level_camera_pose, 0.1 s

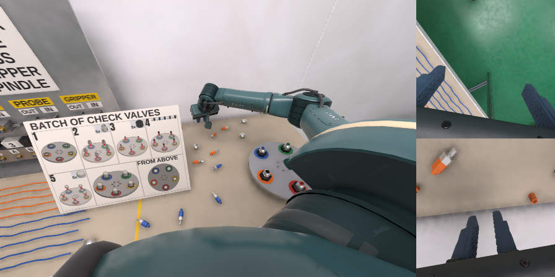R -31 459 594, -18 87 46, -93 0 -36, 22. L -467 270 -149, 0 100 0, -51 0 -86, 110. Base. Head -34 45. Camera 536, 0 70 71, 100 0 0
R492615398482587546407500464022 L383568213500600500449500414110 B500500500 E500500

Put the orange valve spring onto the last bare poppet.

R486617399482587546407500464022
